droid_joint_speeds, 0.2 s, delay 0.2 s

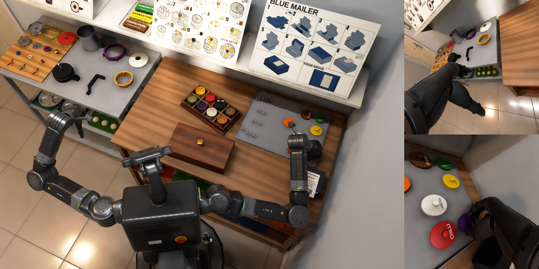R joints 144 113 -108 105 45 -98 63, 308 -690 30, 0 0 -100, 17 -99 0, 27, tips 15 26 124, 24 68 125, 6 68 125, -10 40 66, -21 39 59. L joints 97 58 -30 110 75 -115 37, 479 327 229, 0 0 -100, -100 0 0, 96, tips 15 12 123, 21 -106 124, 4 -106 125, -13 -107 122, -28 -104 102. Torso joints 130. Base. Camera -338 -150 1471, 49 -3 -87, -11 -99 -3

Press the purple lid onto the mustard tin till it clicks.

[0.00, 0.00, 0.00, 0.00, 0.00, 0.00, 0.00, 0.82, -0.001, 0.025, 0.000, 0.000, -0.025, 0.000, 0.005, -0.029, 0.000, 0.000, 0.000, 0.000, 0.000, 0.000, 0.000, 0.00, 0.00, 0.00, 0.00, 0.00, 0.00, 0.00, 0.00, 0.000, 0.000, 0.000, 0.000, 0.000, 0.000, 0.000, 0.000, 0.000, 0.000, 0.000, 0.000, 0.000, 0.000, 0.000, 0.000, 0.000, 0.000, 0.00]
